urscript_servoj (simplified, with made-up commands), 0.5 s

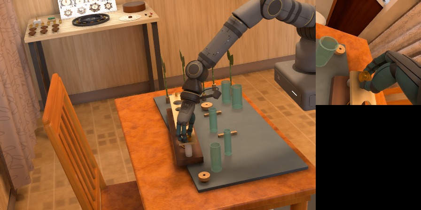R joints -25 53 -12 79 65 28 -80, 583 231 110, 0 0 -100, 68 73 0, 19, tips 7 21 104, 16 52 105, 4 53 105. Torso joints 577. Base. Camera 752 1483 845, -6 -90 -43, -99 12 -11
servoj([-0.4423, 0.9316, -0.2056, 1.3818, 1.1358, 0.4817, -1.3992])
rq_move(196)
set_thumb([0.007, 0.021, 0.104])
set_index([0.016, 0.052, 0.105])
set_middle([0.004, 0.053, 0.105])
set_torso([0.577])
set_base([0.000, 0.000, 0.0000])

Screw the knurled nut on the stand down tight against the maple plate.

servoj([-0.4827, 0.9120, -0.2270, 1.4258, 1.1557, 0.3988, -1.3081])
rq_move(243)
set_thumb([0.023, 0.047, 0.093])
set_index([0.017, 0.036, 0.098])
set_middle([0.004, 0.045, 0.102])
